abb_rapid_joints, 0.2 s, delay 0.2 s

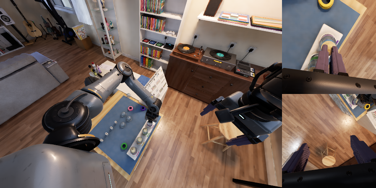R joints 150 -7 -130 86 -43 63 -172, 461 47 1424, 0 0 -100, 0 100 0, 94. L joints 73 50 -115 104 -57 -29 12, 396 305 931, 11 13 -99, 78 -63 1, 10. Torso joints 773. Base. Camera 191 66 1737, 25 53 -81, 91 -42 0
T_ROB_R: MoveAbsJ [150.2,-6.9,-129.9,85.7,-43.3,62.7,-172.1], vmax, fine, tool0;
T_ROB_R: g_MoveTo 94.0;
T_ROB_L: MoveAbsJ [72.9,50.0,-114.6,104.3,-57.2,-29.0,12.4], vmax, fine, tool0;
T_ROB_L: g_MoveTo 9.7;
Set_torso [773.3];
Set_base [0.0,0.0,0.0];

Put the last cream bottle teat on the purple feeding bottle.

T_ROB_L: MoveAbsJ [71.6,49.2,-114.8,102.6,-55.6,-29.2,11.4], vmax, fine, tool0;
T_ROB_L: g_MoveTo 5.8;
Set_base [-0.2,-0.1,0.0];
